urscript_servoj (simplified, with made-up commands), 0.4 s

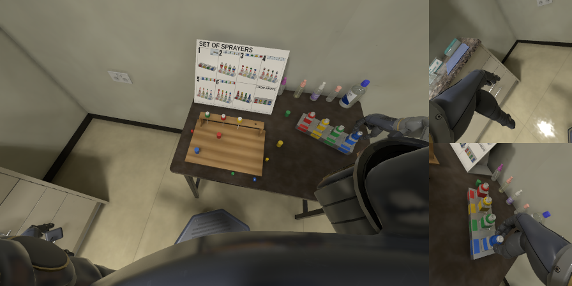R joints -94 -63 117 24 93 -66 -83, 339 -705 105, 0 0 -100, 99 10 0, 18, tips 15 29 125, 24 62 126, 6 62 126, -10 40 66, -21 39 60. L joints 49 -22 32 130 32 -79 -32, 179 430 165, 0 0 -100, -77 -64 0, 96, tips 15 12 123, 21 -106 124, 4 -106 125, -13 -107 122, -28 -104 102. Torso joints 650. Base. Camera 94 -16 743, 46 -10 -88, -21 -98 0
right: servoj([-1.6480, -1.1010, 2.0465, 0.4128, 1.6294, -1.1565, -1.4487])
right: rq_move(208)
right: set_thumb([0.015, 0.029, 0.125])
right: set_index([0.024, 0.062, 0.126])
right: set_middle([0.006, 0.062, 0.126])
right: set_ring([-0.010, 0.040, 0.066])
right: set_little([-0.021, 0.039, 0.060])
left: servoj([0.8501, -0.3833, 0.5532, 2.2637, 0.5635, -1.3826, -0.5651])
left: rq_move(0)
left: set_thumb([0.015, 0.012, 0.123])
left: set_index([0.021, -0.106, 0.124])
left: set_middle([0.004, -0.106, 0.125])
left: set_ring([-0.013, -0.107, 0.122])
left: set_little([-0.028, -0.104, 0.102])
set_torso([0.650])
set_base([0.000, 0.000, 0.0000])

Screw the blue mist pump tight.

right: servoj([-1.5305, -1.0297, 1.9911, 0.6535, 1.5042, -1.0113, -1.1021])
right: rq_move(255)
right: set_thumb([0.018, 0.052, 0.117])
right: set_index([0.022, 0.051, 0.122])
right: set_middle([0.006, 0.052, 0.121])
right: set_ring([-0.010, 0.040, 0.063])
right: set_little([-0.020, 0.039, 0.056])
left: servoj([0.8508, -0.3842, 0.5541, 2.2624, 0.5654, -1.3811, -0.5670])
set_base([0.000, 0.000, 0.0001])
